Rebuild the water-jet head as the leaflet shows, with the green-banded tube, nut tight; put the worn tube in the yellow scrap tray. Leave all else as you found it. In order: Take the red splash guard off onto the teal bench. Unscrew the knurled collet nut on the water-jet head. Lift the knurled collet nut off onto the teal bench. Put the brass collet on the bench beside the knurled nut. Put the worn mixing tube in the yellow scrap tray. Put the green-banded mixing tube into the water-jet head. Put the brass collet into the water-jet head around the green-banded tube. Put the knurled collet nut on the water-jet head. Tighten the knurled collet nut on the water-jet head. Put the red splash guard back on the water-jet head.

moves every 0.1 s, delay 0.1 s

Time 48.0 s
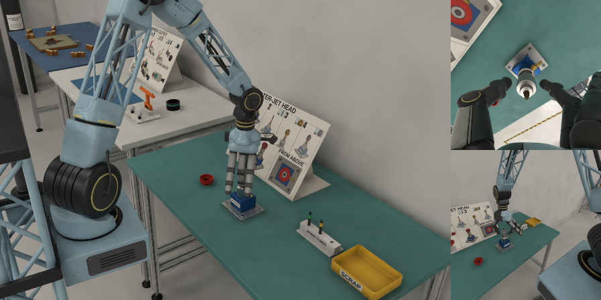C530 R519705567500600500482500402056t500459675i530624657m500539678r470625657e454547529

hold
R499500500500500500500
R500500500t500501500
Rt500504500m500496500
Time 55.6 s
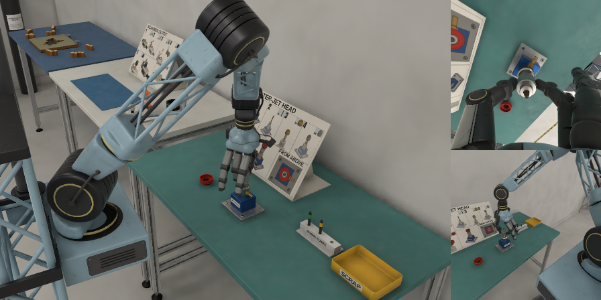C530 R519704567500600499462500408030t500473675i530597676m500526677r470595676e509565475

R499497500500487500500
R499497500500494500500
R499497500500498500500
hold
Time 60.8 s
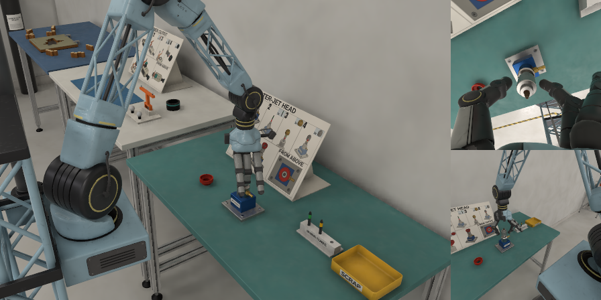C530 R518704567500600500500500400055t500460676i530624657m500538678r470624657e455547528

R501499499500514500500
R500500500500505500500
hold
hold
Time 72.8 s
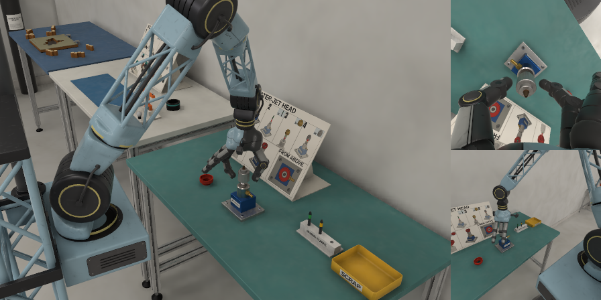C530 R519704567500600500406500535054t500461676i530625657m500538678r470625657e491552490

R500500500500551500500
R500499500500552500500
R500499499499552500500
R500500499499552500500
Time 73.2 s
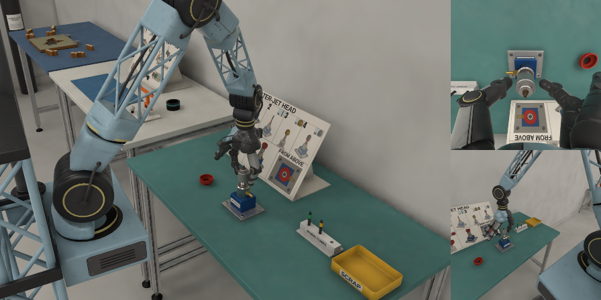C530 R519704567500600500465500594054t500461676i530625657m500538678r470625657e482548499

R500500500500552500500
R499500500500551500500
R500499500500551500500
R500499501500552500500
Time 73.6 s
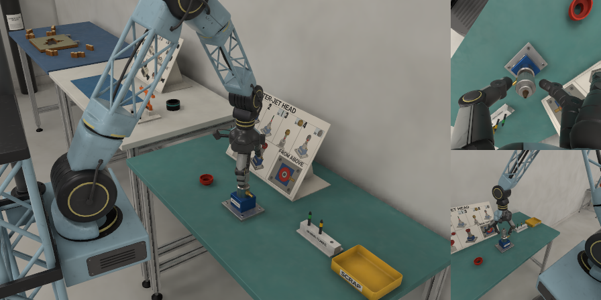C530 R519704567499600500530500595054t500461676i530625657m500538678r470625657e477547504

R500499500500552500500
R500500500500551500500
R500500500500550500500
R500500500499550500500
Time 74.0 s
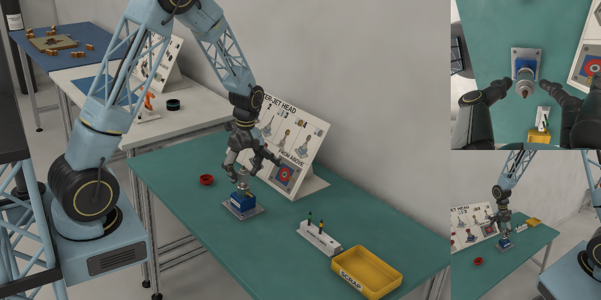C530 R519704567499600501592500540054t500461676i530625657m500538678r470625657e469546512

R500500500499550500500
R500500500500549499500
R500500500500549499500e489499511
R499499500500549500500
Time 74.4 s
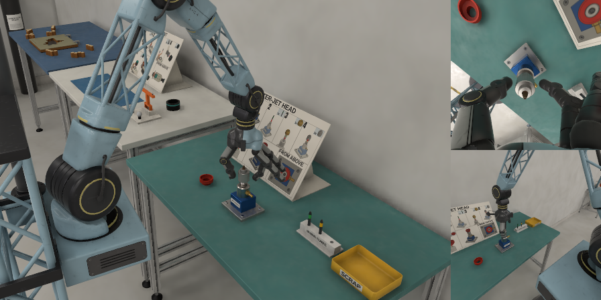C530 R519704567500600501595500469054t500461676i530625657m500538678r470625657e464545517

R500500500500549500500
R499500500500549500500
R499500500499550500500
R500500500499551500500
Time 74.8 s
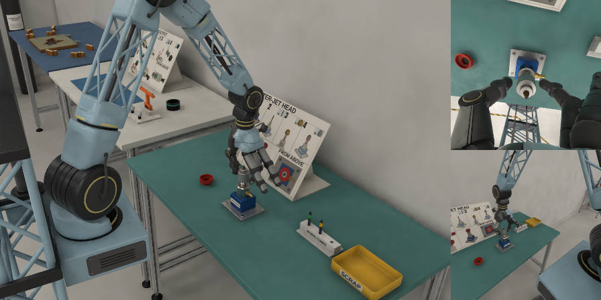C530 R518704567500600500550500414054t500461676i530625657m500538678r470625657e459546523

R500500500500548500500
R500500500500543500500
R501500499500532500500
R501501500499521500500
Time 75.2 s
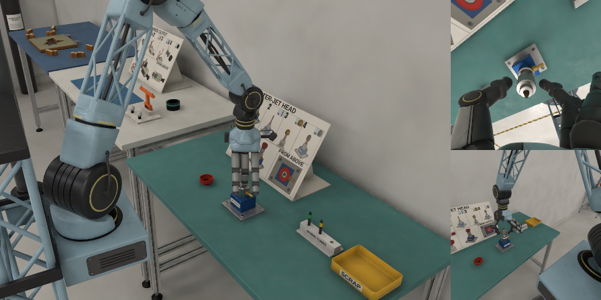C530 R519704567500600500490500400054t500461676i530625657m500538678r470625657e454547528

R500500500499510499500
hold
R499500500500500500500
hold
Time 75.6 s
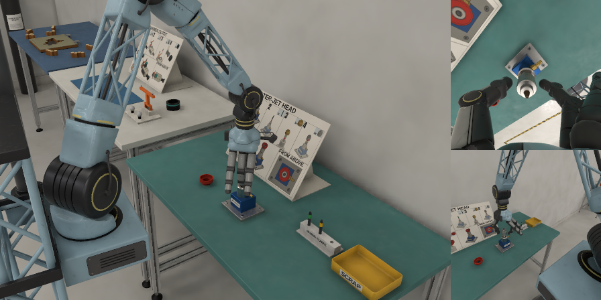C530 R519704567500600500481500402054t500461676i530625657m500538678r470625657e453547529

Rt500502500m500498500
Rt500505500m500495500
Rt500505500m500495500
Rt500505500m500495500
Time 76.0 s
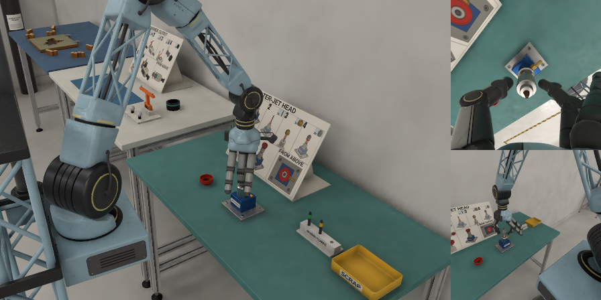C530 R518704567500600500481500402048t500463676i530625657m500535678r470625657e453547529

Rt500505500m500495500
Rt500505500m500495500
Rt500505500m500495500
Rt500505500m500495500
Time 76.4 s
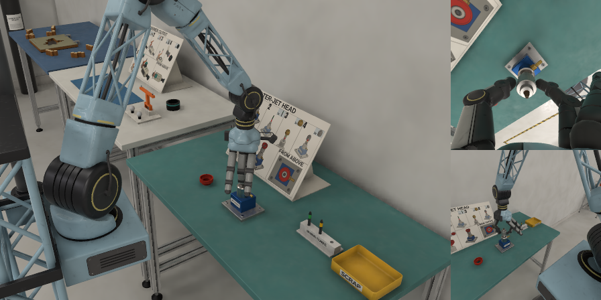C530 R518704567500600500481500402036t500469676i530625657m500529678r470625657e453547529

Rt500505500m500500499
Rt500503499m500494498
Rt500513495i500495504m500478492r500496503
Rt500522491i500493506m500463485r500493506
Rt500526489i500492506m500458481r500492506
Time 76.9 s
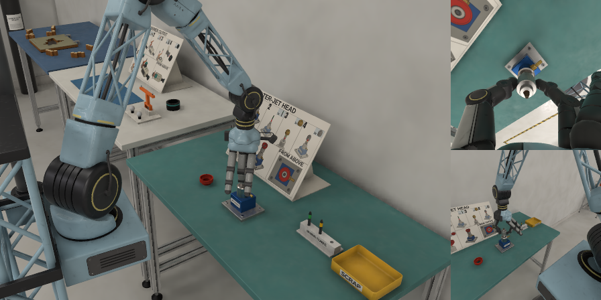C530 R518704567500600500481500402031t500473675i530622659m500527678r470622659e453547529

Ri500492506m500459481r500492506
Rt500526489i500492506r500492506
Ri500492505r500492505
Ri500492505r500492505
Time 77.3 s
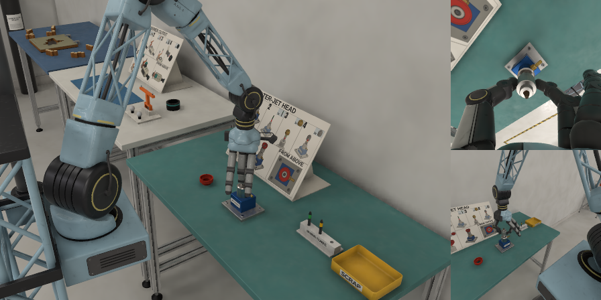C530 R518704567500600500481500402030t500473675i530611668m500526677r470611668e453547530

Ri500492505r500492505
Ri500492505r500492505
Ri500492504r500492505
R500498500i500493504r500493503
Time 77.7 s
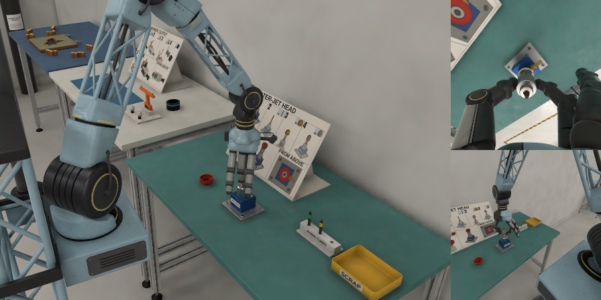C530 R518704567500600500481500402030t500473675i530601673m500526677r470601674e453547530

Ri500494503
hold
Rr500498501
hold
R501498500501497500500
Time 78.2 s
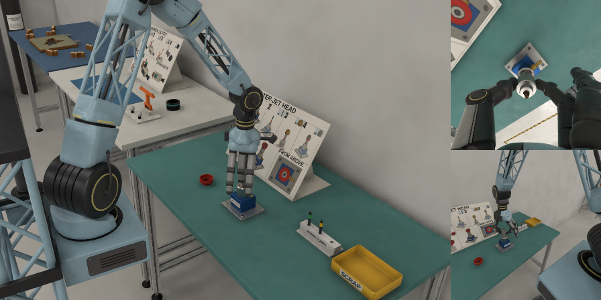C530 R518704567500600500481500402030t500473675i530595676m500526678r470596676e453547530

R501498500501492500500
R501498500500484500500
R501498500500475500500
R501497500500469500500
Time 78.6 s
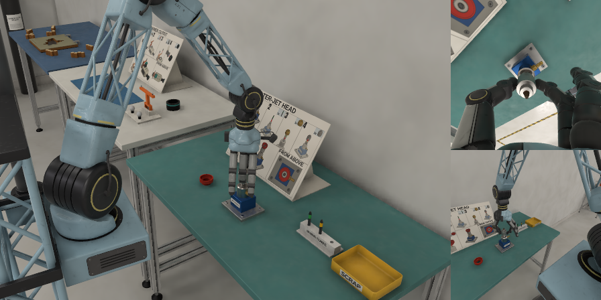C530 R518704567500600499498499400030t500473675i530595676m500526678r470595676e455547528

R500497500501465500500
R500499500501464500500
R500500499500464500500
R500499499500464500500
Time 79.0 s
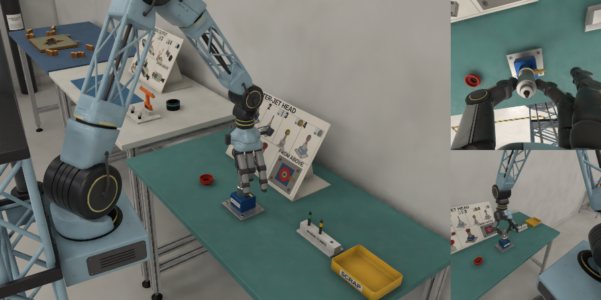C530 R519704567500600500546500411030t500473675i530595676m500526678r470595676e459546523

R500499500500464500500
R500499499500464500500
R500499500500464500500
R500499500501465500500
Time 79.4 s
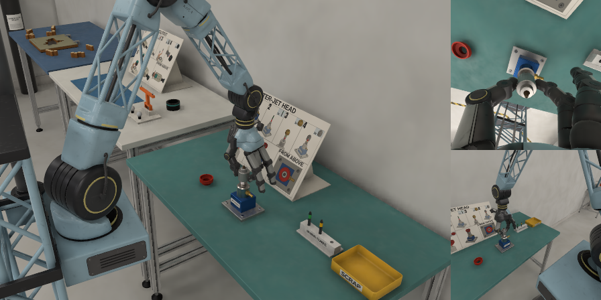C530 R519704567500600500585500447030t500473675i530595676m500526678r470595676e462545519

R501498500501465500500
R501498500500464500500
R501499500500464500500
R501499500500464501500
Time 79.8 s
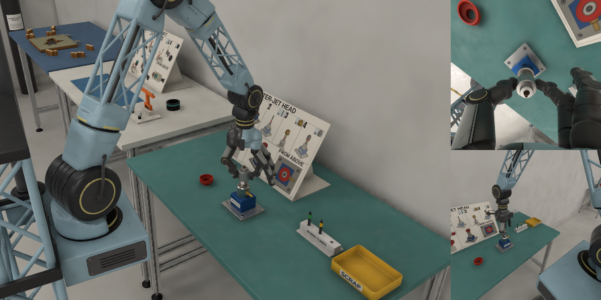C530 R519703567500600500600500497030t500473675i530595676m500526677r470595676e466545515

R501499500500464500500
R501499500500464500500
R501499500500464500500
R501499500500465500500
